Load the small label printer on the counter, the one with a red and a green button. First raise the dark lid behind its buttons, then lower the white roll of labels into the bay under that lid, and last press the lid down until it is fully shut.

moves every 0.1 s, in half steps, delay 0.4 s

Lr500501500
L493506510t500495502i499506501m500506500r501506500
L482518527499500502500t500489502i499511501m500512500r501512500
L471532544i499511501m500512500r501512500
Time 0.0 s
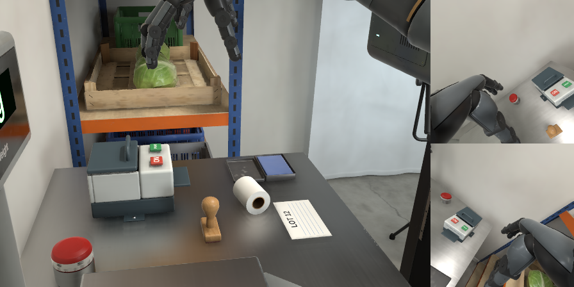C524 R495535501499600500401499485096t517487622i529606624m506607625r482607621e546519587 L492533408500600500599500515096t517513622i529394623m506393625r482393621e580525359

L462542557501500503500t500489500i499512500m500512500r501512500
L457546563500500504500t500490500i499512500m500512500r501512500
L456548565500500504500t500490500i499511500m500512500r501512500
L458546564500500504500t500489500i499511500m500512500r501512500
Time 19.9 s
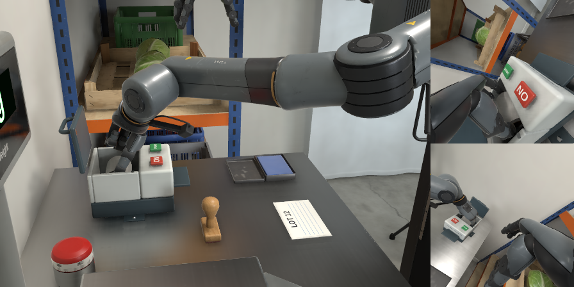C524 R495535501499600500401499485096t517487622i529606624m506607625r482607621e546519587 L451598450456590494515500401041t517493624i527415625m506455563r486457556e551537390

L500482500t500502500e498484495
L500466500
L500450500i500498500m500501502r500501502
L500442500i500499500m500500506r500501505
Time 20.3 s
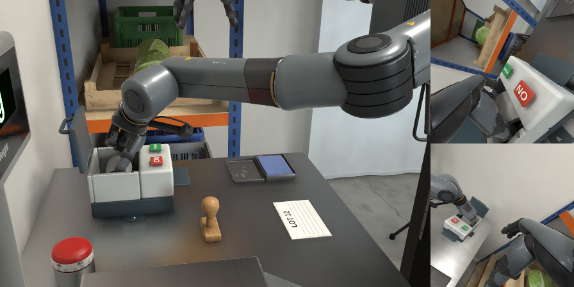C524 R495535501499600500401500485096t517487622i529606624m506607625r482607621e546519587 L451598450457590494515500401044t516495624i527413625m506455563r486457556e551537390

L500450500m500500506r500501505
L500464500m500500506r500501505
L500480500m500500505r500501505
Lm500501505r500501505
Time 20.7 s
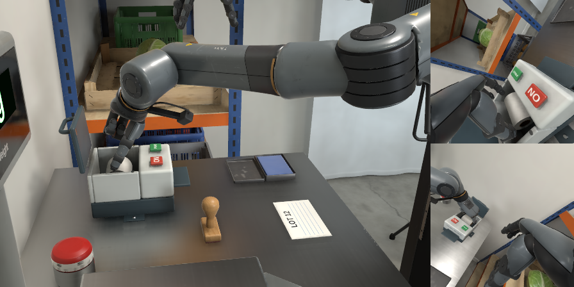C524 R495535501499600500401500485096t517487622i529606624m506607625r482607621e546519587 L451588450456590494515500401047t516496624i527411625m506455565r487458559e550532388

hold
hold
L502482501504486497500t501506500i501494500m500500501
L505464503509470496500t501510500i501490500
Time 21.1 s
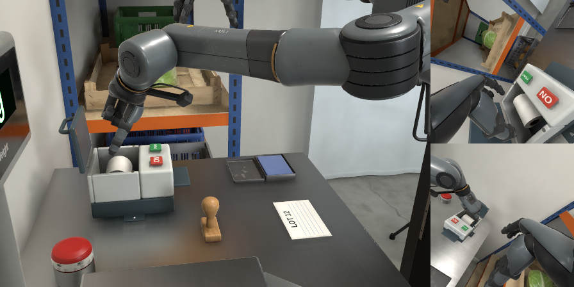C524 R495535501499600500401500485096t517487622i529606624m506607625r482607621e546519587 L451584450456590494515500401047t516496624i527411625m506455572r487459564e550530387

L508446502513458496500
L508438502517448493500t500505500
L504438502517444493500
L497448501517444493500
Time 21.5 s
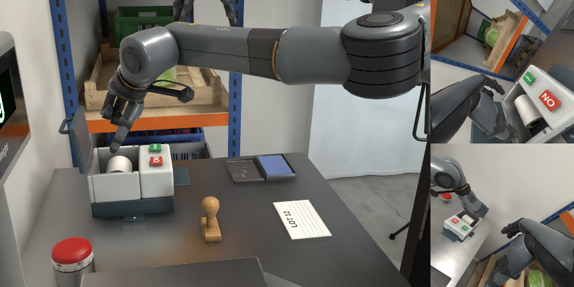C524 R495535501500600500401500485096t517487622i529606624m506607625r482607621e546519587 L451581450458591492522502402051t517500624i528408625m506456574r487460567e551529386

L488460496518444491500
L480474494518444491500e491502513
L477486493517444493500
L473492491517444493500
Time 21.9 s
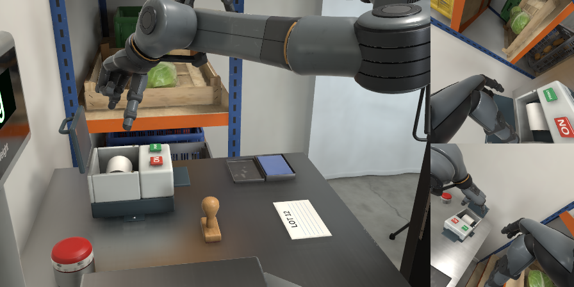C524 R495535501499600500401499485096t517487622i529606624m506607625r482607621e546519587 L452568450466593489557511419062t517507624i528401625m506456575r487460567e553526382

L470500489517444493500
L465506489517444493500
L462512487517444493500
L461514485515446492500
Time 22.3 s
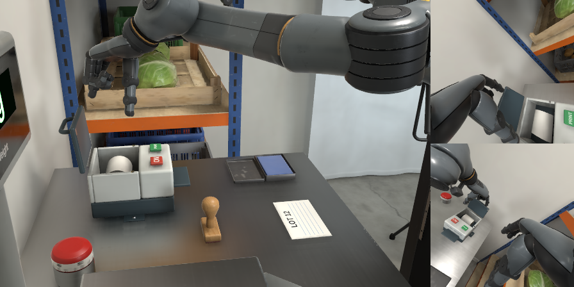C524 R495535501499600500401500485096t517487622i529606624m506607625r482607621e546519587 L448563449477597490586515452062t517507624i528401625m506456575r487460567e551527385

L468512488512456495500
L477508493508468497500
L489504495505482498500
hold
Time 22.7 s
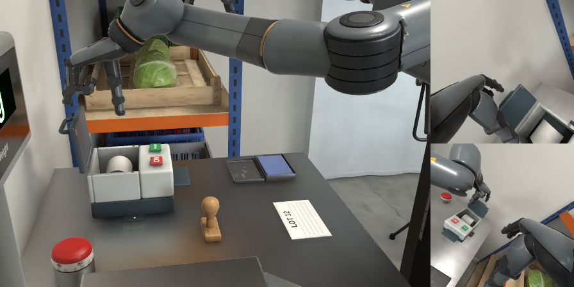C524 R495535501499600500401499485096t517487622i529606624m506607625r482607621e546519587 L441565446486599495599513494062t517507624i528401625m506456575r487460567e547530393

hold
hold
L498516499e501500498
L498532499
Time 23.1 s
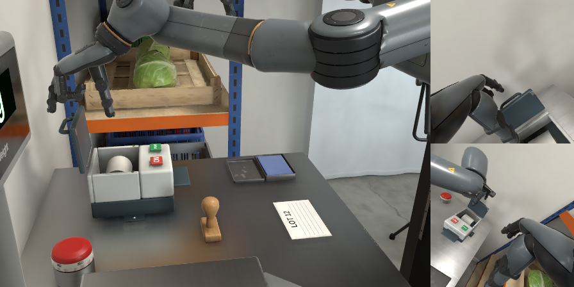C524 R495535501499600500401500485096t517487622i529606624m506607625r482607621e546519587 L437566445490599499598510515062t517507624i528401625m506456575r487460567e544530401

L505536498
L518534500
L532516503
L545498505501500498500
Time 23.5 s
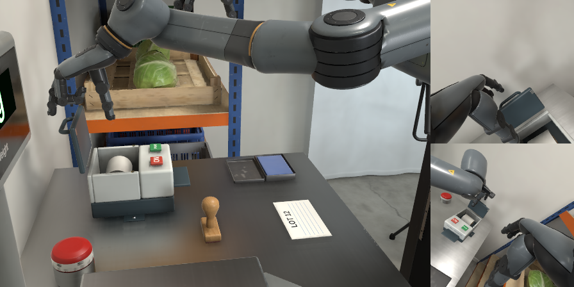C524 R495535501499600500401500485096t517487622i529606624m506607625r482607621e546519587 L437569445490599498598510515062t517507624i528401625m506456575r487460567e544530401

L556496508501500494500
L561500508500500491500i500503501
L558510509501500489500e517502471
L556522508501500489500e517508475
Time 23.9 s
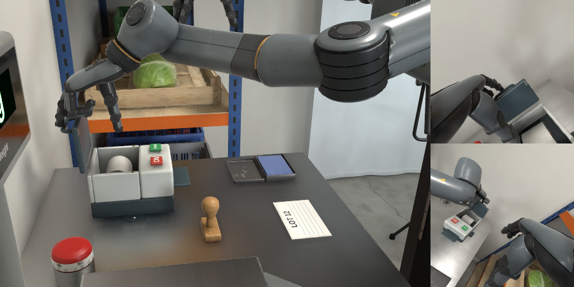C524 R495535501500600500401500485096t517487622i529606624m506607625r482607621e546519587 L443573445490599499598510515063t517507624i529398624m506456575r487460567e547534396

L550532508500500491500e518518482
L542542506502500492500e515520488
L533542506i500499500
L527540505
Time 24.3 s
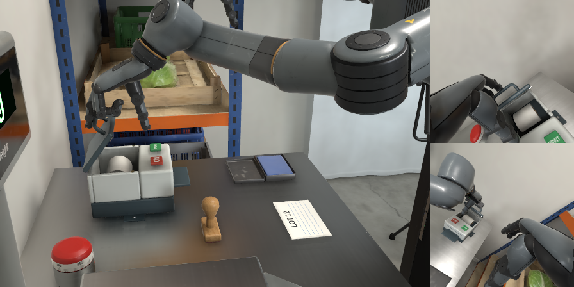C524 R495535501499600500401500485096t517487622i529606624m506607625r482607621e546519587 L454575447495600499599505515062t517507624i528401625m506456575r487460567e550536391

L517534502
L508526502
L504520502i500501500
L502512501
